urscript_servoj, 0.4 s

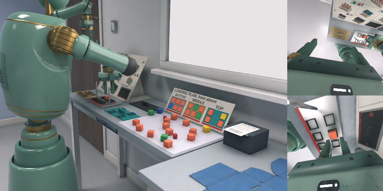R joints 77 10 -84 101 106 -118 36, 415 17 65, 0 0 -100, 100 1 0, 31. L joints 138 64 -100 111 164 -135 99, 424 325 358, 0 0 -100, 0 -100 0, 110. Torso joints 254. Base. Camera -283 -1366 441, 55 80 -25, 83 -56 0
servoj([1.3411, 0.1826, -1.4579, 1.7553, 1.8548, -2.0562, 0.6350]) # right
rq_move(183) # right
servoj([2.4118, 1.1233, -1.7399, 1.9322, 2.8615, -2.3564, 1.7252]) # left
rq_move(0) # left
set_torso([0.254])
set_base([0.000, 0.000, 0.0000])

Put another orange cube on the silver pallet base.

servoj([1.3312, 0.4437, -1.3738, 1.8632, 1.8899, -2.0642, 0.3911]) # right
rq_move(169) # right
servoj([2.4106, 1.1234, -1.7397, 1.9324, 2.8604, -2.3558, 1.7247]) # left
set_base([0.000, 0.000, 0.0001])
